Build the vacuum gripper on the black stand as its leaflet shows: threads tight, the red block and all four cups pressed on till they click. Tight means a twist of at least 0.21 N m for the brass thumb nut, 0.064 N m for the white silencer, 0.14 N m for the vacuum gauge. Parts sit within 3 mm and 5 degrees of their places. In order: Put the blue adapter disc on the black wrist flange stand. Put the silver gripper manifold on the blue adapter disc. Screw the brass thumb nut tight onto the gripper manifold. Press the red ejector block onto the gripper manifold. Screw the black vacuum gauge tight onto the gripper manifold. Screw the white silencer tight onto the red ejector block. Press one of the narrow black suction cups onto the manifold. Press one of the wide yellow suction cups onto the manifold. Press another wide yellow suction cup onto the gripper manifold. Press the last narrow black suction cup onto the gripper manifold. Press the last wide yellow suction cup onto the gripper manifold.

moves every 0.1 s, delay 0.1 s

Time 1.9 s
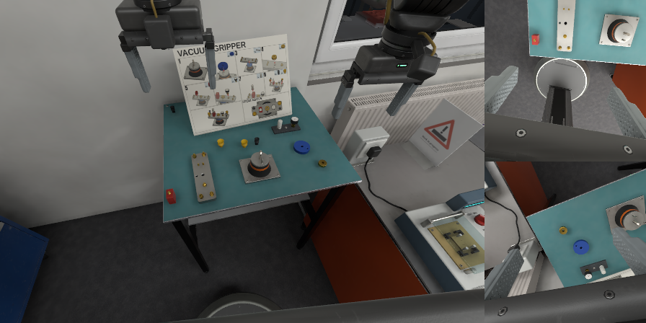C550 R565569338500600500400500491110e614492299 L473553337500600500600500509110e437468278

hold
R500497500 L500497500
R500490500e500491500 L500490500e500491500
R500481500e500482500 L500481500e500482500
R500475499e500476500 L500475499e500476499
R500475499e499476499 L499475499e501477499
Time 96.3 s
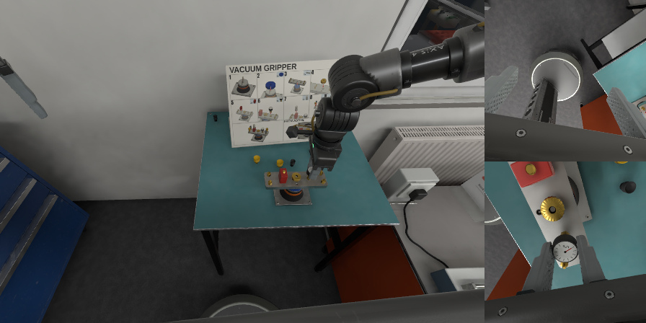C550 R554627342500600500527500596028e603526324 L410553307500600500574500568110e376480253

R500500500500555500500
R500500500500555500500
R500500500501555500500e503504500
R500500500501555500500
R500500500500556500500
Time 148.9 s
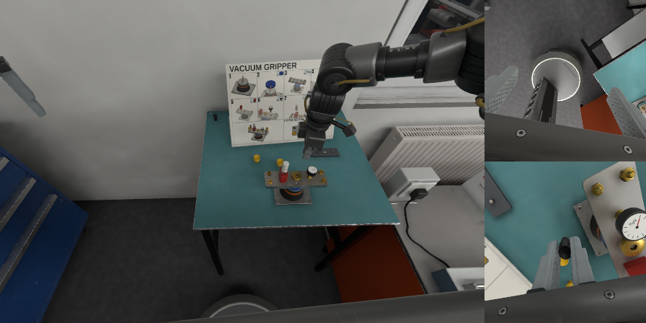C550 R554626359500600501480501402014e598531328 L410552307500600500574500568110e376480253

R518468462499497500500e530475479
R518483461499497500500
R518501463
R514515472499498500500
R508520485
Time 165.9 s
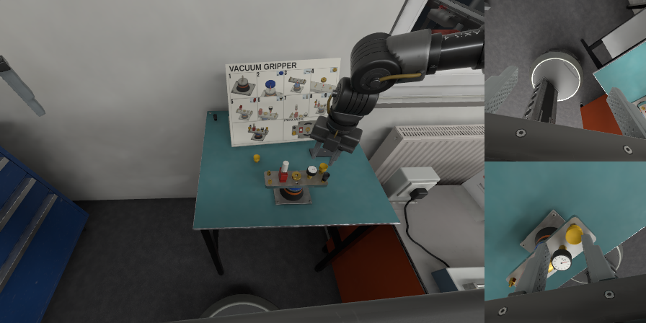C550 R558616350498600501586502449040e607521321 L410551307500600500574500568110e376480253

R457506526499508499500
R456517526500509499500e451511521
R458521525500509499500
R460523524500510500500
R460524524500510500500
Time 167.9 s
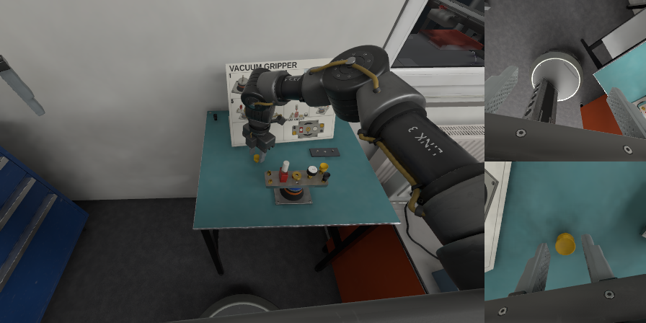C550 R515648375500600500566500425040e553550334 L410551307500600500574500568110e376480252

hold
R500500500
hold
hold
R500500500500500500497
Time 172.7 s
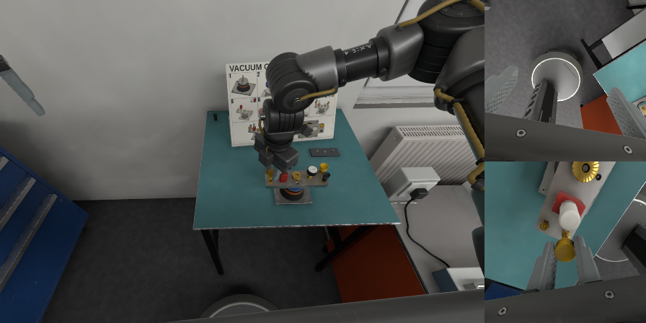C550 R523624337500600500564500423022e578529332 L410551307500600500574500568110e376480253

R501505500
R500506500
R500506500
R500506500
R500506500
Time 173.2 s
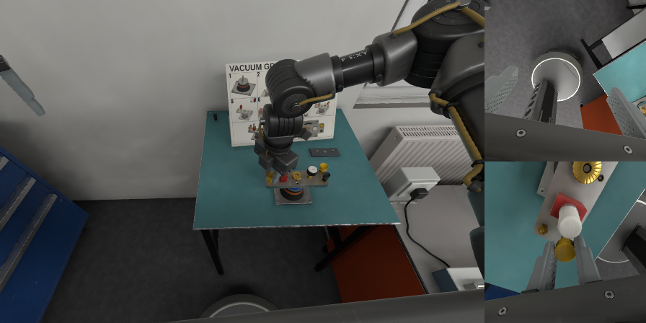C550 R523627337500600500564500423022e578531332 L410551307500600500574500568110e376480252

hold
R500500500
R500500500500500500508
hold
hold
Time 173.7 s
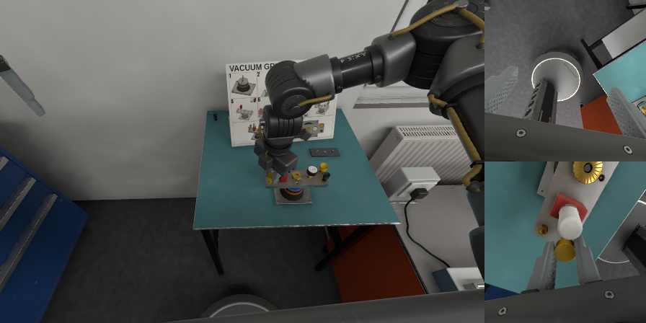C550 R523627337500600500564500423022e578532333 L410551307500600500574500568110e376480252

hold
hold
R500500500500500500490
hold
R500502500
R500505499
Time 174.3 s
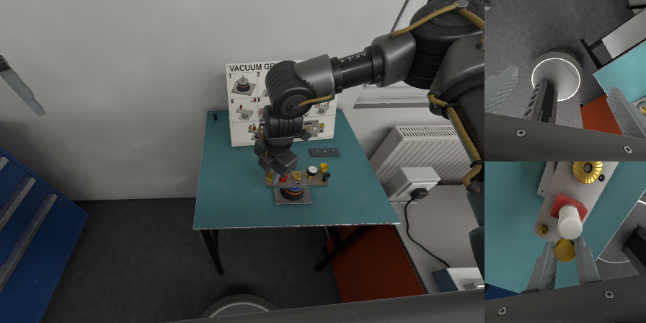C550 R523627337500600500564500423022e577532333 L410551307500600500574500568110e376480253

R500507499
R500508500
R500509500
R500509500
R500507500
R500504500
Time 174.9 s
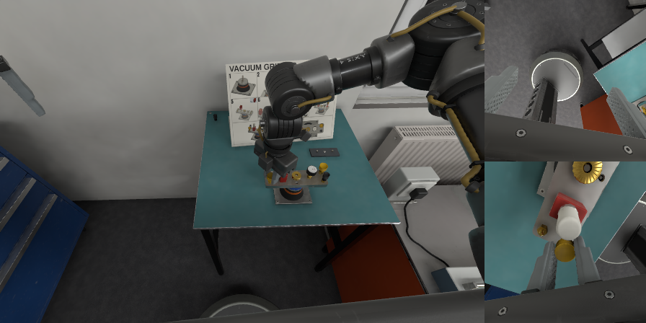C550 R523628338500600501564501423021e577532333 L410551307500600500574500567110e376480253

R500501500
R500499500
R500498500
hold
hold
R500500500
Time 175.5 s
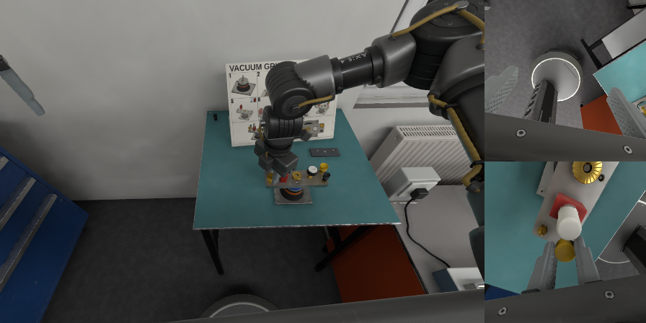C550 R523627337500600500564500423021e578532333 L410551307500600500574500568110e376480252

hold
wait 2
R500500500500500500514 L494508504501482500460
R500497500 L487515507502463499460
R500486500 L483520509503452498460
R500470500 L482520509503451498460e484517501
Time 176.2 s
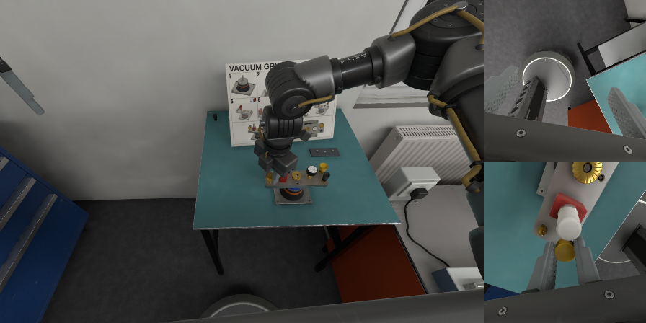C551 R523627337500600500564500423021e578531332 L406555309500600502548498587096e371484254

R503453497 L484519508503451498460e486515501
R508449494e510457486 L485518508503451497460e486516501
R516450488e517452481 L485519509503451497472e485518501
R524454483e525457478 L483520510503452496500e486518501
R529457479 L483520510503451496500e486518500
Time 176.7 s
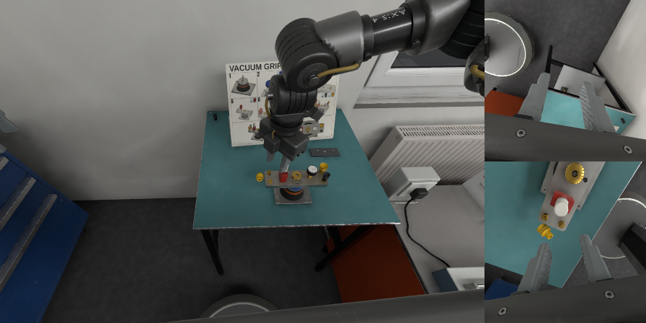C550 R526607335500600501564501423035e582515327 L399564313501600507474494596032e366491255

R529461478 L483519509503451495500e486518500
R525469481 L484519509503451494500e487518500
R518477486 L484519510503451494500e488517499
R510488493 L483520510503452493500
L483520510502452493500
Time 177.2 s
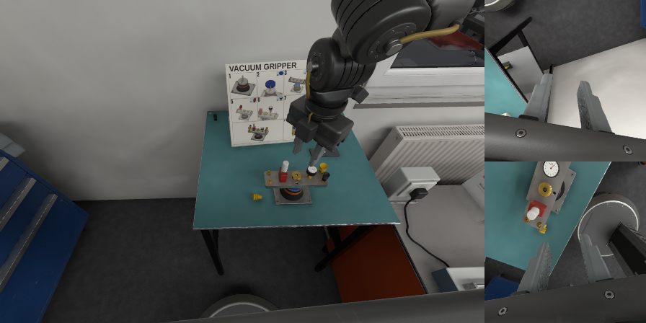C550 R538590326500600501564501423035e596502317 L390574318502599513410496543032e359500255

L483520510502451492500
L483520510502451492500e490517499
L483520509503451491500e490517497
L483519509503452490500e491519498
L484519509502452490500e489526500
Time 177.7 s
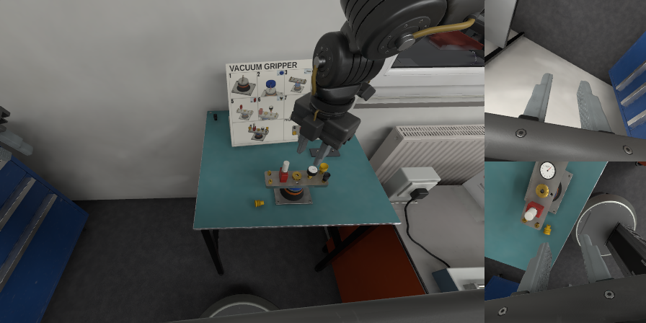C550 R539588325500600500564500423035e598501316 L381585323503598519412511454032e353511254

L484519510502452489500e490525500
L483520510502452489500
L483519510502453488500
L484519509502453488500
L484519509502452487500
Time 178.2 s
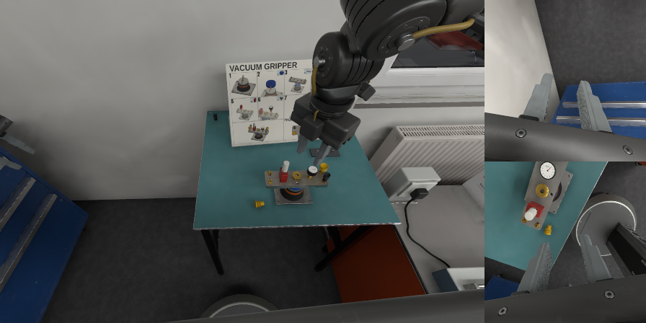C550 R539588325500600500564500423035e598501316 L373595328504597525479525406032e349522254

L484519509502453487500
L483519509502453486500
L483519510502454485500e495522499
L483519509501453485500e495523499
L483520509501453484500e496518498
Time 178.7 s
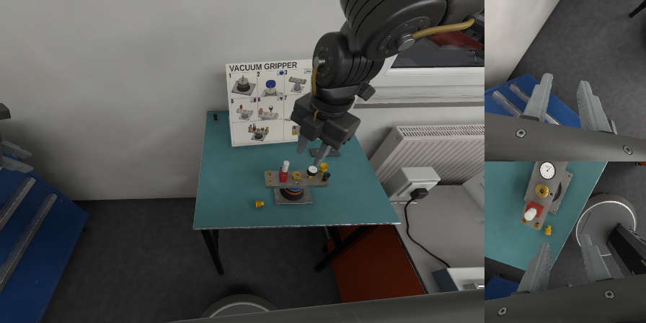C550 R539588325500600500564500423035e598501316 L364605333504595530560522423032e346532253

L484519509502454484500e497513497
L485517509502457485500
L487515507501462486500
L491509505501476491500
hold
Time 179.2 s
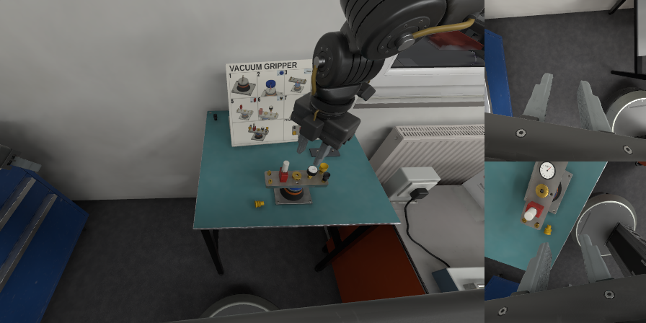C550 R539588325500600500564500423035e598501316 L357613337504594535598503480032e346537253

L500500500
hold
hold
hold
B500500499
B501500492
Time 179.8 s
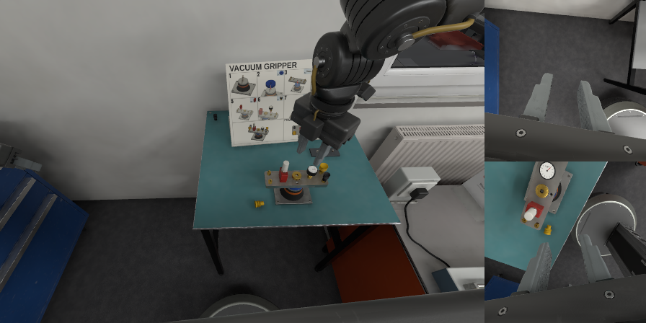C550 R539588325500600500564500423035e598501316 L356614337504593536599500488032e345538253

B502500479
B504500463
L502499502 B505500449
R503501501 L503499503 B506500438
B507500431
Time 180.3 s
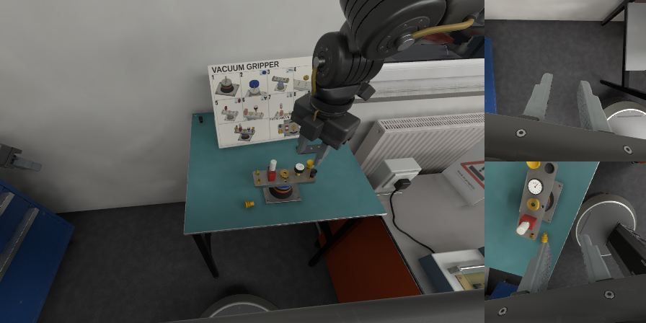C550 R539588325500600500564500423035e598501316 L357614337504593536599500487032e346538253

B508499426
R501499499500501500500 L501500500 B508499425
B507499428
B506499434
L500499499 B505500442
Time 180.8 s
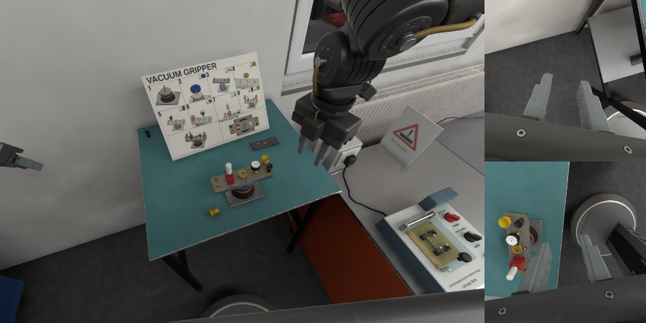C551 R540588325500600500564500423035e600501314 L357614338504593536599500487032e346538257

R499500499 L499499498 B504500454
B503500468
L498500498 B501500485
R498499500500499500500 L497501498
R498499499
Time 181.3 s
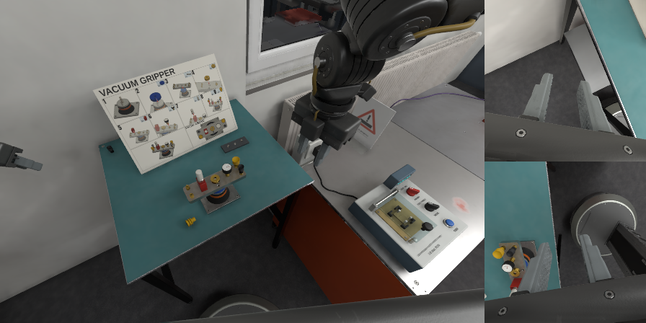C551 R539589325500600500564500423035e598501315 L356614337504593536599500488032e345538253

L499500498
hold
hold
L501499501
hold
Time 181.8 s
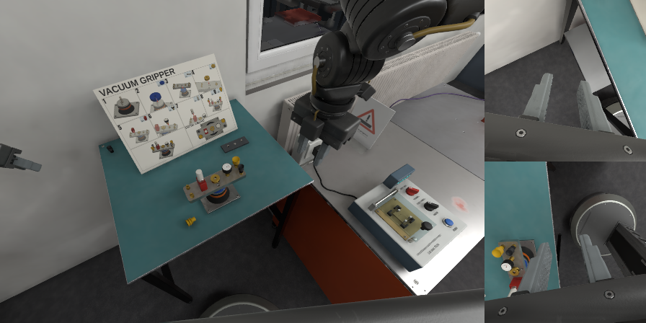C550 R539588325500600500564500423035e598501316 L356614337504593536599500488032e345538253

hold
hold
R500500500
L502502504
L506507513500501500500
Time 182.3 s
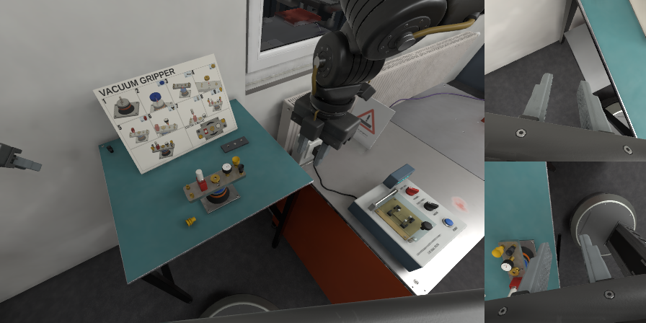C550 R539588325500600500564500423035e598501316 L356614337504593536599500488032e345538253

L510513523500502500500
L513518531500503500500
L514520535500503500500
L516520537500503500500
L516520537500503500500
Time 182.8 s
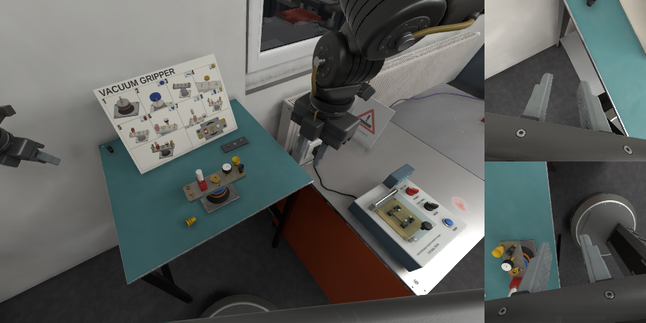C550 R539588325500600500564500423035e598501316 L362622351506593535599500484032e352539270

L515521537501504500500e521507539
L515521537501503500500
L514520537501503500500
L513519537
L512519537
